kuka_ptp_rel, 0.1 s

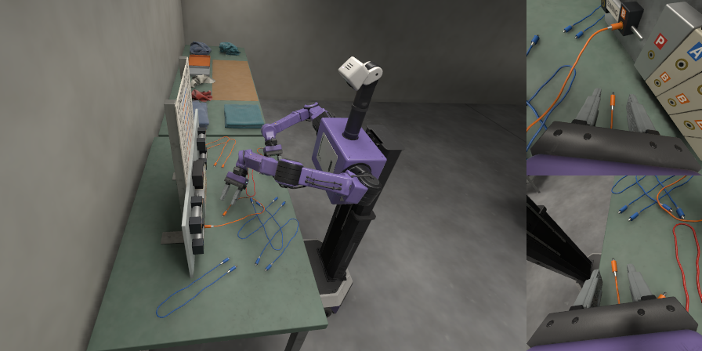R joints 137 107 24 133 91 83 -103, 294 -209 52, -17 72 -67, 97 22 0, 45. L joints 103 -4 59 76 -65 -118 -6, 564 49 77, 42 61 -67, 82 -57 0, 46. Torso joints 742. Base. Camera 590 925 954, -15 -76 -64, -99 13 8

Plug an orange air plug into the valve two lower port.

R: PTP_REL {A1 0.06, A2 -0.05, A3 -0.02, A4 0.13, A5 -0.02, A6 -0.07, A7 0.20}
L: PTP_REL {A1 -1.22, A2 -0.65, A3 -0.06, A4 -1.32, A5 0.02, A6 -0.63, A7 1.03}
